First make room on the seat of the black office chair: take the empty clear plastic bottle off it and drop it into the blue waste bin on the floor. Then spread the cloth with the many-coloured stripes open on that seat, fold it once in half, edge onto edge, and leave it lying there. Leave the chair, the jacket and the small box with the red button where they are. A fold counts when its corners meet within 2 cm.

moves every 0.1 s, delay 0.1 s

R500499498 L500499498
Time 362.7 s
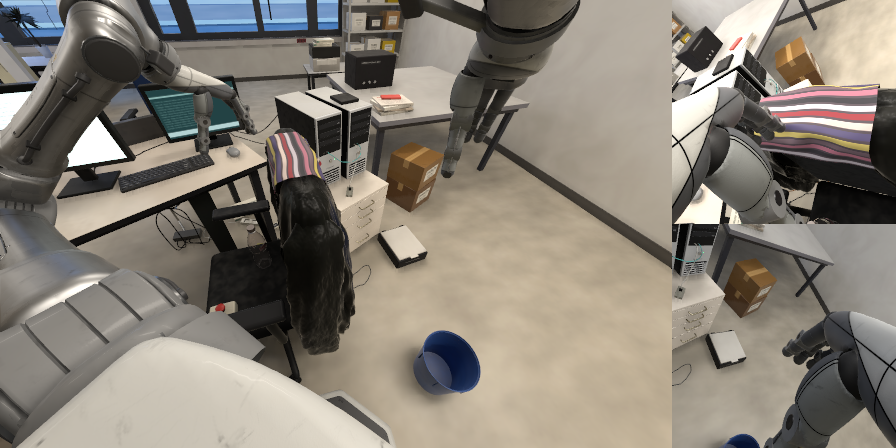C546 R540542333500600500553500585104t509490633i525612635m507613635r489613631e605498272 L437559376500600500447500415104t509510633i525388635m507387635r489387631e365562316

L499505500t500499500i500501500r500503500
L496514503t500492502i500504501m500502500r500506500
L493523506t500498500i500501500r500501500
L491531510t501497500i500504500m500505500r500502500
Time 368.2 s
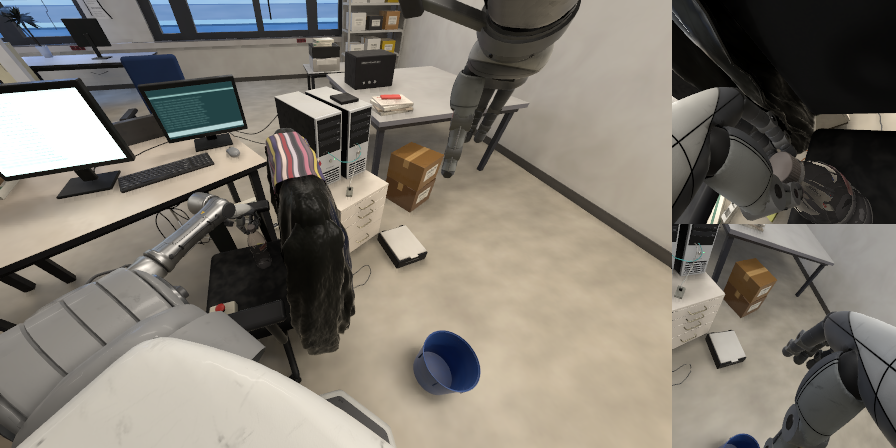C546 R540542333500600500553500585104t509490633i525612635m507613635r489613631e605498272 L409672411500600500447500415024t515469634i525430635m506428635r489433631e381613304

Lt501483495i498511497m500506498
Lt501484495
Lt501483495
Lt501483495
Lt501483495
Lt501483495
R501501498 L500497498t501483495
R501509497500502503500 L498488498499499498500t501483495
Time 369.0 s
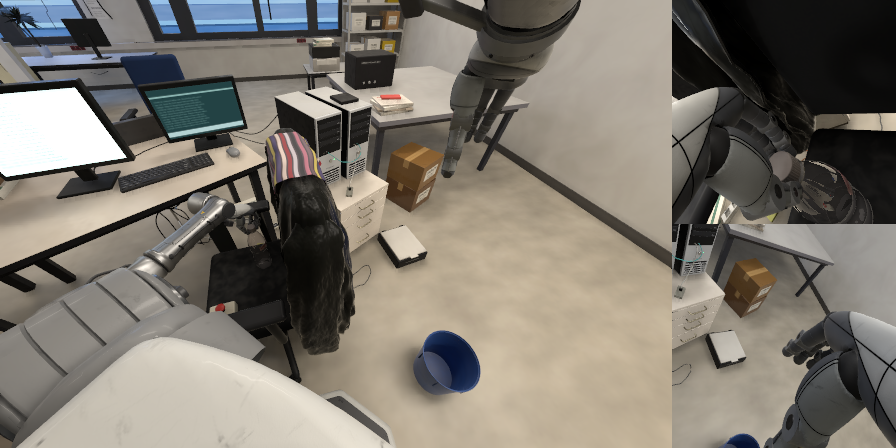C546 R540542333500600500553500585104t509490633i525612635m507613635r489613631e605498272 L409672411500600500447500415024t515468634i525429635m506428635r489434631e381613304

R501517495499503506500 L496477498498499495500t501483495
R502526493498504508500 L494466495497498493500t501483495
R502533493498506510500 L492458491496498491500t501483495
R501539492497507512500 L489453486494498489500t501480494i499513496m500507497
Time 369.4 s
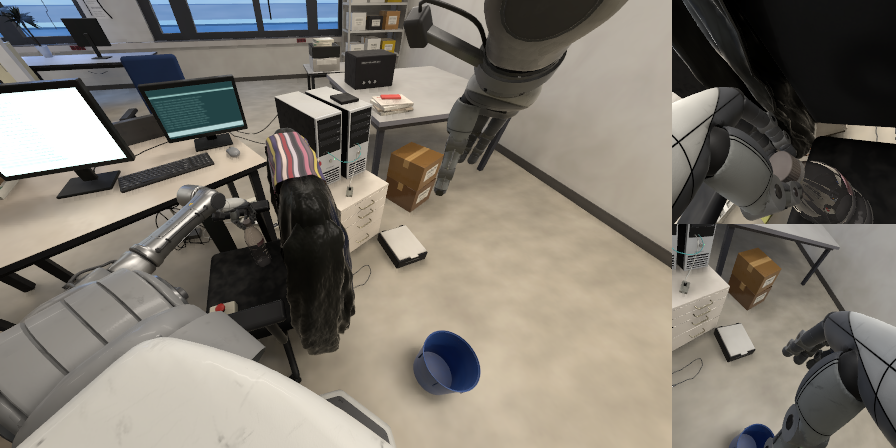C546 R540552331491600498557507582104t509490633i525612635m507613635r489613631e608503272 L407661409508600497449502414024t515468634i525429635m506428635r489434631e377609304

R499542491497507514500 L488452481492499488500t501478493i499514496m500508497
R498544490497506515500 L488453476491500488500t501475491i498516495m500509496e485481493
R497544490497506515500 L487455471490501488500t501475491m500509497
R495544490497506515500 L488458467489502487500t502474491i498516495m500510497r500501500
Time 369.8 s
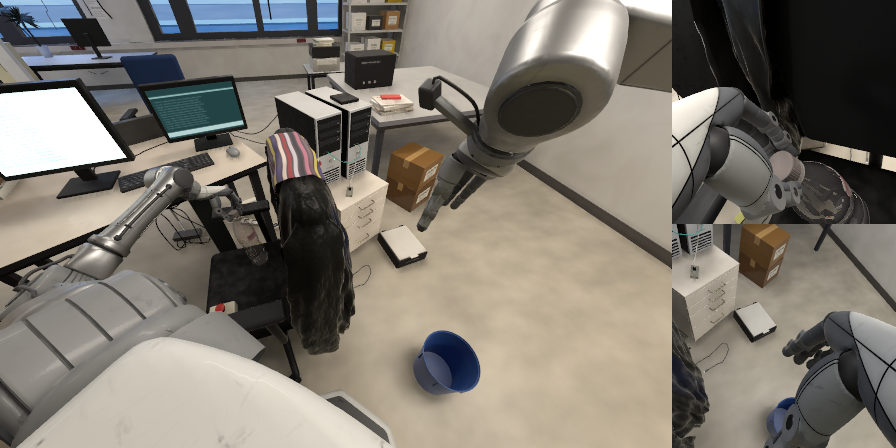C546 R539568328472596496561521576104t509490633i525612635m507613635r489613631e616517273 L403643402523597488451501413023t516468634i525430635m506428635r489434631e369600300

R494544490497506515500 L489462464488502487500t502474491
R493543490497506515500 L490466460487502487500t502474491
R492543489497505515500 L492470456487503487500t502474491i497516495
R491542488497505515500 L494475453488503486500t502474491
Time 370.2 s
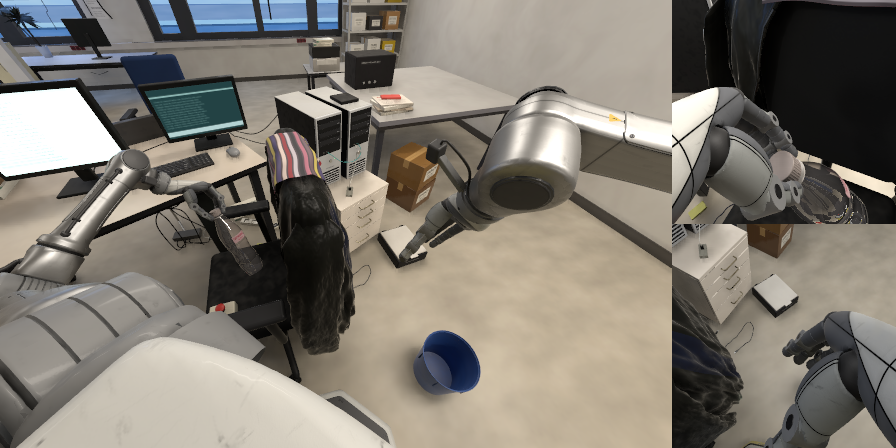C546 R534590324448585495561541568104t509490633i525612635m507613635r489613631e623536272 L399625383542586470448495415023t516468634i526430635m506429635r489435631e363594293

R491542487498505515500 L496480451488502485500t502474491
R490541486498504515500 L499487449487501485500t502474491
R489540486498504516500 L503492447488501485500t502474491
R488538486498504516500 L507499447489500485500t502474491
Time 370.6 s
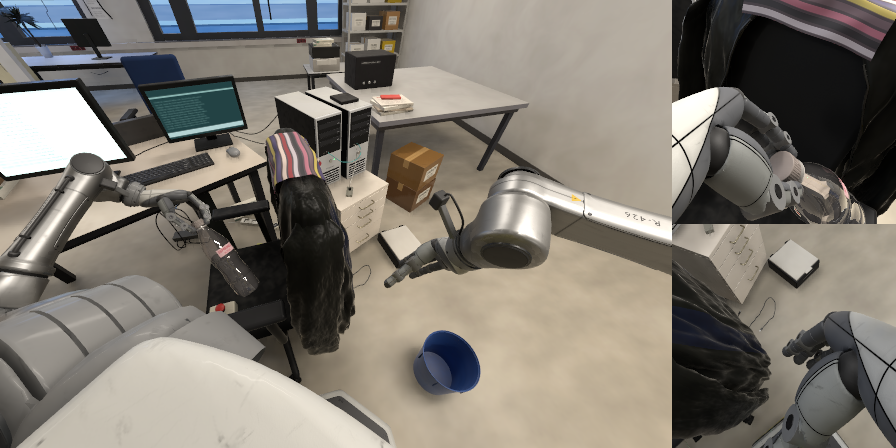C546 R529608319430571496554557562104t509490633i525612635m506613635r489613631e628556268 L398617362557569456445492417023t515468634i525430635m506429635r489435631e361594280

R488538485498504515500 L511505447490499484500t502474491
R487538484498504515500 L514512449491497484500t502474491
R486537483498504516500 L518517451492496485500t502474491
R486535482498504516500 L522521454493495486500t501474491
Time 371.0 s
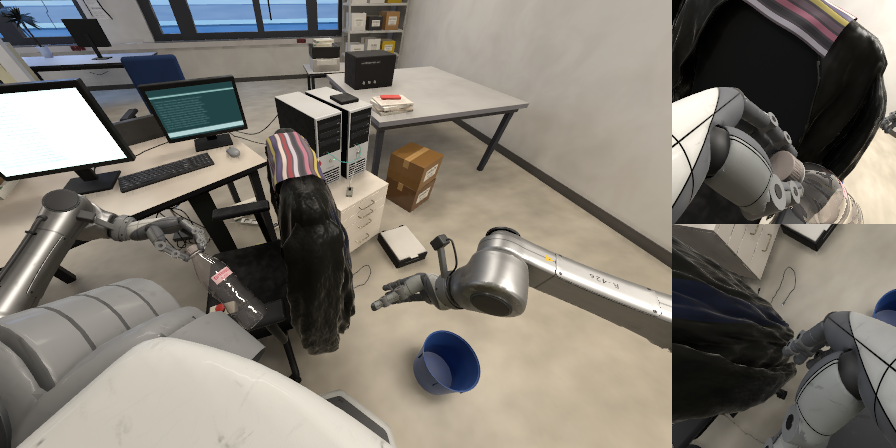C546 R523623314416555498544569558104t509490633i525612635m506613635r489613631e630577259 L403619342570551450446493416023t515468634i525430635m506429635r489435631e363601260

R486534481499504516500e498541469 L525525457494493486500t501474491
R486533481499504516500 L527529461495491487500t501474491
R485532480499503516500 L529531464496491487500t501477493i498515496m500509497
R485530480499503515500 L530532468497490488500t501475492i498516495
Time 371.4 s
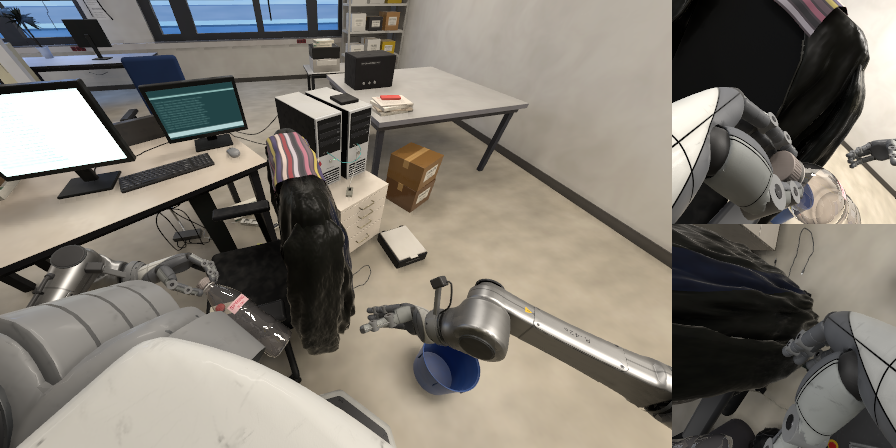C546 R515639305405530502526581553104t509490633i525612635m506613635r489613631e629596246 L416630322585529456455497411023t515468634i525430635m506429635r489435631e375611239

R486528480499503514500 L531532472497489490500t501474491m500510496
R487524482499502513500 L528529477498490492500t501474491i498516494
R489520484499502511500 L523524482499492493500t501475491
R492515487499502508500 L517518488499494495500t501475492m500509497
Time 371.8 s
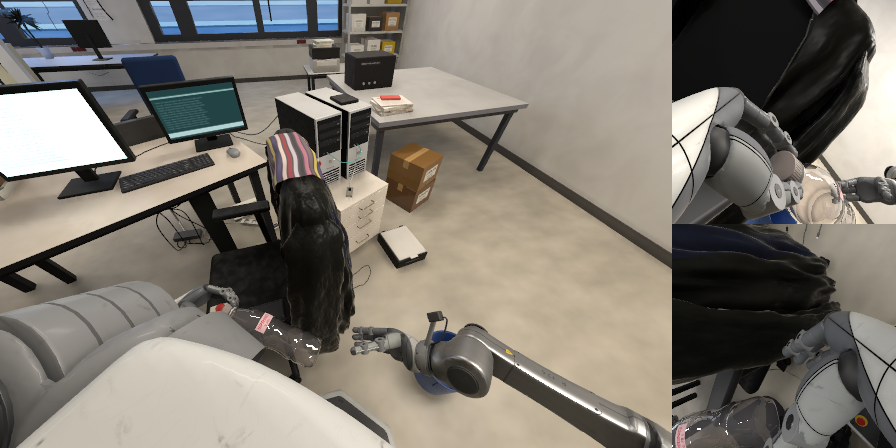C546 R508649298401509505510585551104t509490633i525612635m506613635r489613631e625610233 L429643312594514470469499405023t515469634i525430635m506429635r489435631e392620222

R494510491500501506500 L512513492499496497500t501474491
R497505495 L506506495500498499500t501474491
Lt501474491
Lt500481495i498511497m500507498
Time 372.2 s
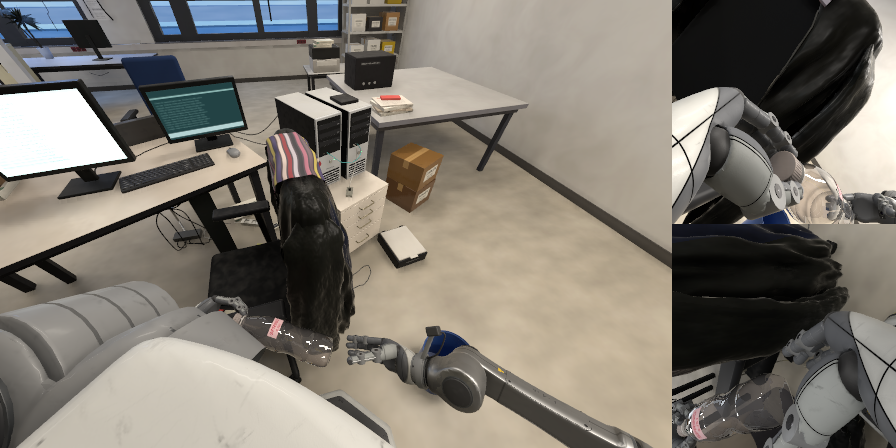C546 R506653295400502506504586551104t509490633i525612635m506613635r489613631e623614228 L434648309596510475475499403023t515469634i525430635m507429635r489435631e400622217

Lt500482495
Lt500482495
Lt500482495m500506498
L500500499t500483495
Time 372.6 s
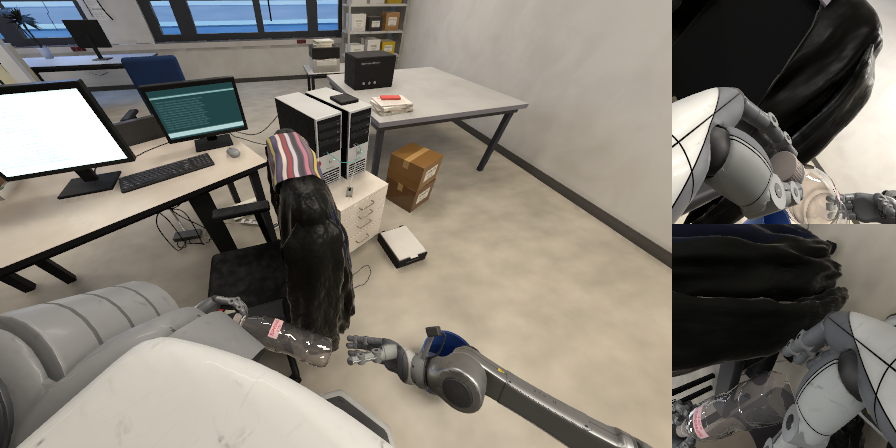C546 R506653295400502506505586551104t509490633i525612635m506613635r489613631e623614228 L434648309596510475474499403024t515469634i525430636m507429635r489435631e400622217

R500499498 Lt500483495i499511497
Lt500483495
Lt500482495
Lt500482495
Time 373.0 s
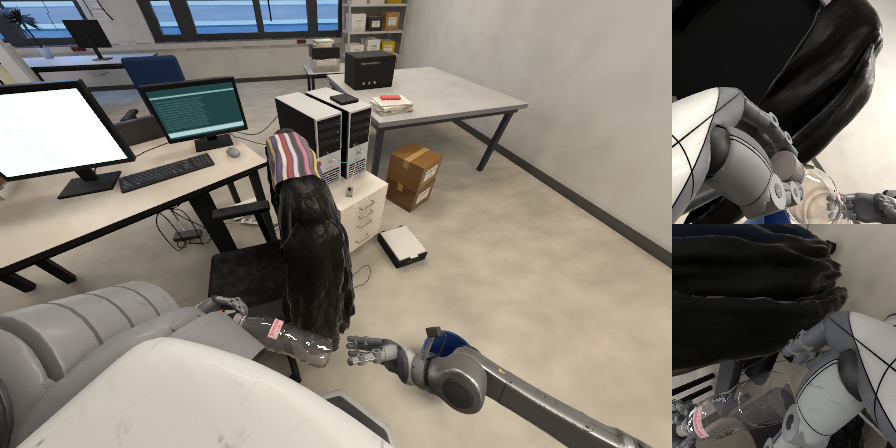C546 R506653294400502506505586551104t509490633i525612635m506613635r489613631e623614228 L434648309596510474474499403023t515469634i526430636m507429635r489435631e400622217

Lt500483495
Lt500483495
R497503500500499502500 Lt500483495
R493511502500498505500 Lt500483495
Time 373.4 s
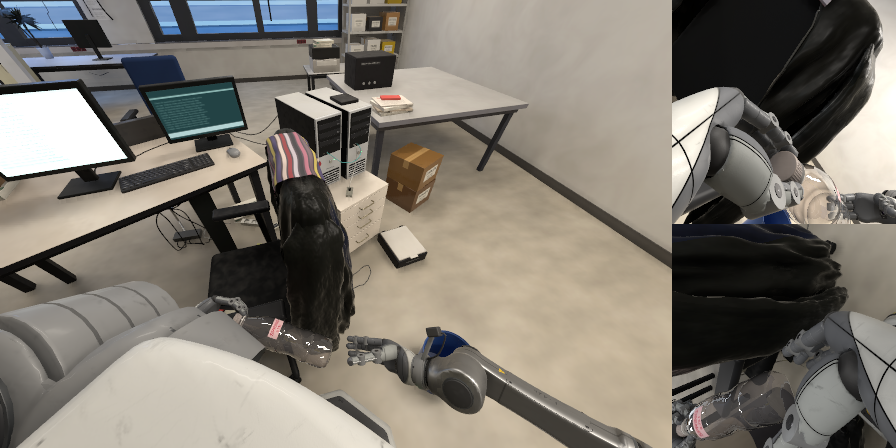C546 R506653294400502506504586551104t509490633i525612635m506613635r489613631e623614228 L434648309596510474474499403023t515469634i526430636m507429635r489435631e400622217

R489518505500497506500 Lt500483495
R486522506500496507500 Lt500483495
R482519505501497507500t500501500r500498500 Lt500483495
R477513503501498506500t500507502i500496501m500498500 Lt501483495
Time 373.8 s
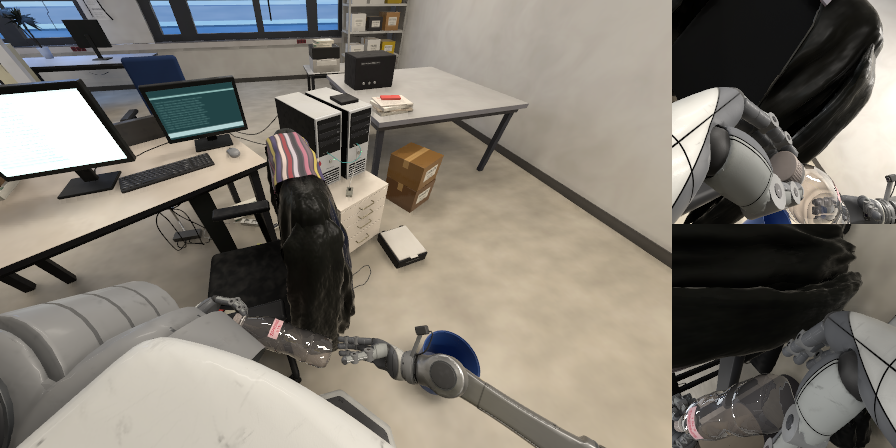C546 R502660296400493500495586550104t509490633i525612635m506613635r489613631e616622227 L434648309596510474474499403023t515469634i526430636m507429635r489435631e400622217

R474506502500499504500t500502500i500499500m500499500r500499500e479515506 Lt501483495i498511496
R473500500t500503500i500497500m500496500r500497500 Lt501483495
R476498499t500503500i500496500m500495500r500495500 L500500500t501483495
R480497499m500495500r500495500 Lt501481494
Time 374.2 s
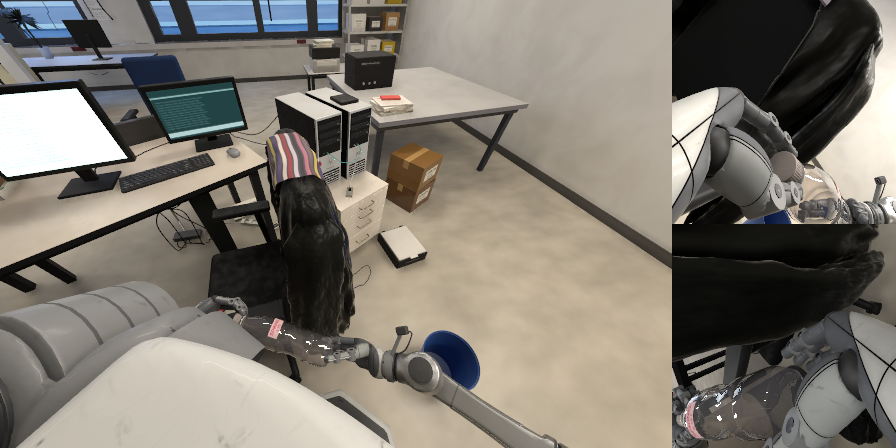C546 R489663297401487498488585551098t509495634i525608635m506610635r489610631e606630228 L434648309596510475474499403024t515469634i525430635m507429635r489435631e401622217

R486498499t500504500m500499500 Lt501481494
Rt500510501i500495501m500498500 Lt501481494
R500499499t500498500i500501500m500499500 Lt501481494i498512496
Rt499496499i500501499 Lt501481494
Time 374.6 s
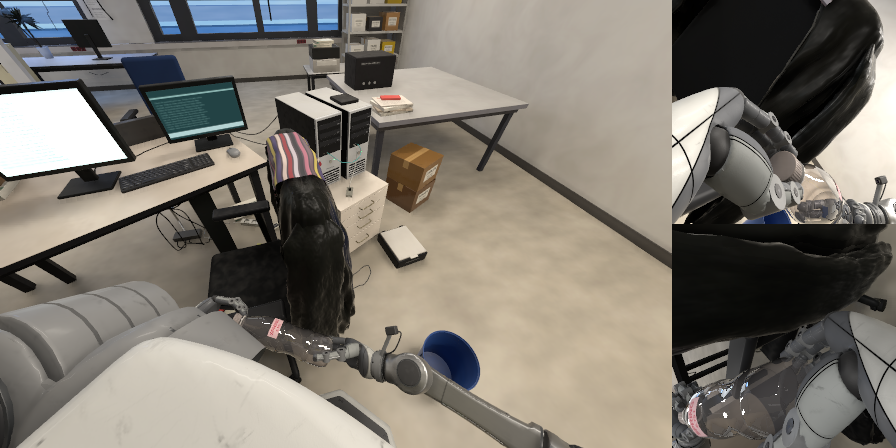C546 R485662297401487498488585551088t510501634i525604636m506606635r489606631e604630233 L434648309596510474474499403023t515469634i525430635m507429635r489435631e401622217

Rt500499499i500499499m500497500r500496500 Lt501481494
Rt501506500i500494500m500494500r500493500 Lt501481494
Rt502509500i500492500m500491500r500491500 Lt501481494
R500499499t502510500i500490500m500490500r500490500 Lt501481494
